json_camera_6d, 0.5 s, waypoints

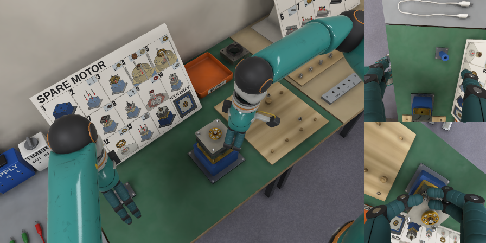R 137 41 746, 0 55 83, -35 78 -52, 7, tips 0 -12 130, 12 11 130, -12 12 131. L -149 155 652, 11 56 82, -56 -65 52, 126, tips 0 76 146, 12 -74 147, -12 -74 147. Base. Camera 778, -11 -56 -82
{"right": {"position": [0.137, 0.041, 0.746], "rotation": [0.939, 0.287, -0.192, -0.345, 0.784, -0.516], "gripper": 0.007, "thumb": [0.000, -0.012, 0.130], "index": [0.012, 0.011, 0.130], "middle": [-0.012, 0.012, 0.131]}, "left": {"position": [-0.149, 0.155, 0.652], "rotation": [-0.819, 0.520, -0.242, -0.563, -0.645, 0.517], "gripper": 0.126, "thumb": [0.000, 0.076, 0.146], "index": [0.012, -0.074, 0.147], "middle": [-0.012, -0.074, 0.147]}, "base": [0.000, 0.000, 0.000]}

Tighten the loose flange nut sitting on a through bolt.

{"right": {"position": [0.137, 0.037, 0.749], "rotation": [0.907, -0.356, 0.223, 0.420, 0.755, -0.503], "gripper": 0.006, "thumb": [0.000, -0.013, 0.130], "index": [0.012, 0.011, 0.130], "middle": [-0.012, 0.011, 0.131]}, "left": {"position": [-0.149, 0.155, 0.652], "rotation": [-0.819, 0.520, -0.242, -0.563, -0.645, 0.517], "gripper": 0.126, "thumb": [0.000, 0.076, 0.146], "index": [0.012, -0.074, 0.147], "middle": [-0.012, -0.074, 0.147]}, "base": [0.000, 0.000, 0.000]}
